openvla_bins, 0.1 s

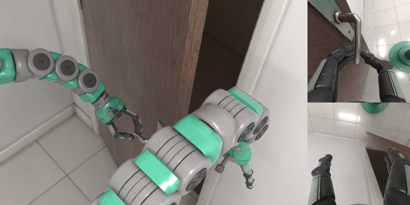R 197 186 999, -4 61 79, -83 -46 32, 126, tips 0 -75 146, 12 74 147, -12 74 147. L -68 102 1197, 61 69 40, -70 70 -14, 10, tips 0 12 146, 12 -17 148, -12 -14 147. Camera 1996, 3 -61 -79

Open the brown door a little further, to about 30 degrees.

128 128 128 128 128 128 255 128 128 128 128 128 128 128 128 128 113 132 124 128 132 132 0 128 128 128 128 128 128 128 129 128
